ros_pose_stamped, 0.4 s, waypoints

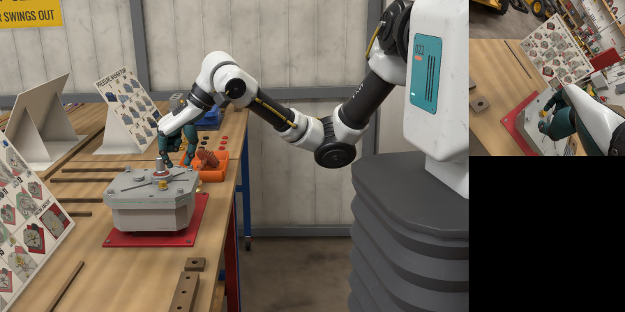R 454 -351 1079, 2 -15 -99, 99 12 0, 11, tips 15 28 124, 15 66 126, 6 43 74, -10 40 66, -21 39 59. Base. Camera 421 696 1442, -8 -94 -32, -99 10 -4
pose: {position: {x: 0.4543, y: -0.3506, z: 1.0791}, orientation: {x: 0.661, y: 0.747, z: -0.048, w: 0.056}}
gripper: {position: 0.0112}
thumb: {thumb_x: 0.0146, thumb_y: 0.0283, thumb_z: 0.1241}
index: {index_x: 0.0154, index_y: 0.0659, index_z: 0.1258}
middle: {middle_x: 0.0062, middle_y: 0.0431, middle_z: 0.0742}
ring: {ring_x: -0.0100, ring_y: 0.0403, ring_z: 0.0657}
little: {little_x: -0.0214, little_y: 0.0386, little_z: 0.0591}
base: {forward: 0.0000, left: 0.0000, turn_left: 0.000}

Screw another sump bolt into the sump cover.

pose: {position: {x: 0.4551, y: -0.3484, z: 1.0793}, orientation: {x: 0.661, y: 0.747, z: -0.049, w: 0.056}}
gripper: {position: 0.0114}
thumb: {thumb_x: 0.0147, thumb_y: 0.0280, thumb_z: 0.1242}
index: {index_x: 0.0154, index_y: 0.0664, index_z: 0.1253}
middle: {middle_x: 0.0063, middle_y: 0.0432, middle_z: 0.0745}
ring: {ring_x: -0.0101, ring_y: 0.0402, ring_z: 0.0655}
little: {little_x: -0.0208, little_y: 0.0387, little_z: 0.0587}
base: {forward: -0.0065, left: -0.0330, turn_left: -0.002}
